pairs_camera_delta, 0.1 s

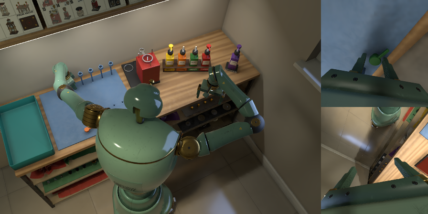R 260 -44 1560, -4 55 83, -94 -29 15, 110. L -608 -149 2021, 12 43 90, -65 -64 40, 47. Base. Camera 2451, 4 -55 -83

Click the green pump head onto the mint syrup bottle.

R: position x=+0 y=+0 z=+0 | L: position x=+0 y=+0 z=+0 rotation rx=-0.1 ry=-0.4 rz=+0.3 grip=-10 | base forward=+0 left=+0 turn_left=+0.0
